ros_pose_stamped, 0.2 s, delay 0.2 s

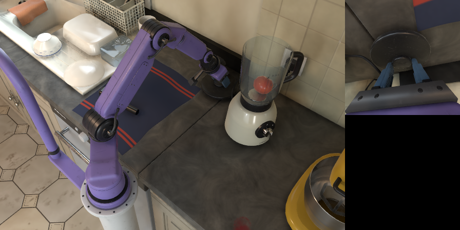R 610 58 44, 50 -5 -87, 9 100 0, 50. Camera -216 -473 971, 47 45 -76, 68 -74 -2
pose: {position: {x: 0.6103, y: 0.0581, z: 0.0440}, orientation: {x: 0.043, y: 0.965, z: -0.012, w: 0.258}}
gripper: {position: 0.0505}

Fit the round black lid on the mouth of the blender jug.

pose: {position: {x: 0.6039, y: 0.0739, z: 0.0505}, orientation: {x: 0.043, y: 0.965, z: -0.012, w: 0.258}}
gripper: {position: 0.0405}
